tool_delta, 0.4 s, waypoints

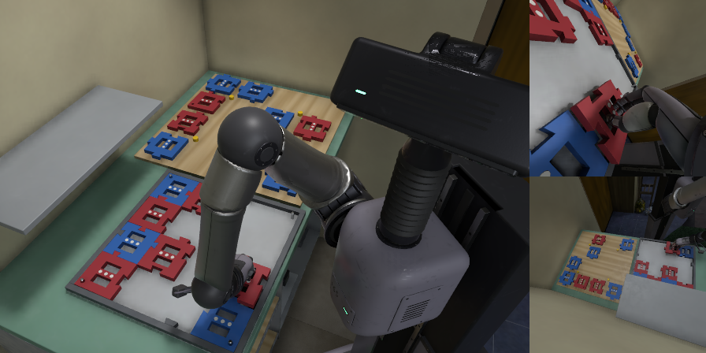R -49 796 502, 16 98 10, 26 -14 95, 10, tips 15 36 104, 17 59 107, 3 58 109, -8 34 54. Base. Camera 1655, 0 69 73, 100 0 0

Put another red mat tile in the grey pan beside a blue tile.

R502501502500500500490t501516493i500489498m500494498r500500499 B500500500
